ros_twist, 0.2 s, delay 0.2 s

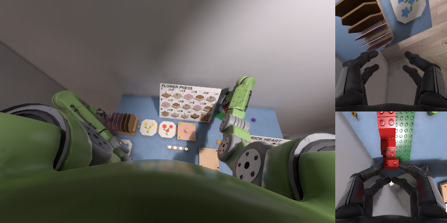R 555 -397 894, 0 0 -100, -90 43 0, 27, tips 18 -21 147, 18 21 147, -18 8 142, -18 -8 142. L 291 473 991, -1 0 -100, -89 45 0, 58, tips 19 37 146, 18 -37 147, -18 -37 147, -18 37 146. Base. Camera 93 6 1666, 41 4 -91, 11 -99 0

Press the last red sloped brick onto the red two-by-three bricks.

right_twist: {linear: {x: 0.001, y: -0.017, z: -0.017}, angular: {x: 0.00, y: 0.00, z: 0.00}}
right_gripper: {position: 0.010}
right_thumb: {thumb_x: 0.000, thumb_y: 0.019, thumb_z: -0.008}
right_index: {index_x: 0.000, index_y: -0.021, index_z: -0.016}
right_middle: {middle_x: 0.000, middle_y: -0.020, middle_z: -0.011}
right_ring: {ring_x: 0.000, ring_y: 0.017, ring_z: -0.011}
left_twist: {linear: {x: 0.000, y: 0.000, z: 0.000}, angular: {x: 0.00, y: 0.00, z: 0.00}}
left_gripper: {position: 0.057}
left_thumb: {thumb_x: 0.000, thumb_y: 0.000, thumb_z: 0.000}
left_index: {index_x: 0.000, index_y: 0.000, index_z: 0.000}
left_middle: {middle_x: 0.000, middle_y: 0.000, middle_z: 0.000}
left_ring: {ring_x: 0.000, ring_y: 0.000, ring_z: 0.000}
cmd_vel: {linear: {x: 0.000, y: 0.000}, angular: {z: 0.00}}
